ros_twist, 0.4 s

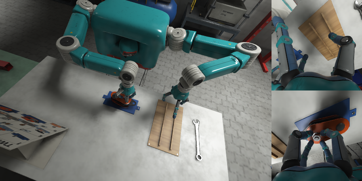R 367 102 86, 0 0 -100, -93 -38 0, 30, tips 0 -22 123, 22 0 124, 0 22 123, -22 0 123. L 331 356 136, 0 0 -100, -15 99 0, 82, tips 0 48 123, 92 0 112, 0 -48 123, -95 0 110. Base. Camera 731 187 703, -57 -6 -82, -29 95 13

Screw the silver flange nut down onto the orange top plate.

right_twist: {linear: {x: 0.000, y: 0.000, z: 0.001}, angular: {x: 0.00, y: 0.01, z: 1.87}}
right_gripper: {position: 0.031}
right_thumb: {thumb_x: 0.000, thumb_y: 0.000, thumb_z: 0.000}
right_index: {index_x: 0.000, index_y: 0.000, index_z: 0.000}
right_middle: {middle_x: 0.000, middle_y: 0.000, middle_z: 0.000}
right_ring: {ring_x: 0.000, ring_y: 0.000, ring_z: 0.000}
left_twist: {linear: {x: 0.000, y: 0.000, z: 0.000}, angular: {x: 0.00, y: 0.00, z: 0.00}}
left_gripper: {position: 0.082}
left_thumb: {thumb_x: 0.000, thumb_y: 0.000, thumb_z: 0.000}
left_index: {index_x: 0.000, index_y: 0.000, index_z: 0.000}
left_middle: {middle_x: 0.000, middle_y: 0.000, middle_z: 0.000}
left_ring: {ring_x: 0.000, ring_y: 0.000, ring_z: 0.000}
cmd_vel: {linear: {x: 0.000, y: 0.000}, angular: {z: 0.000}}
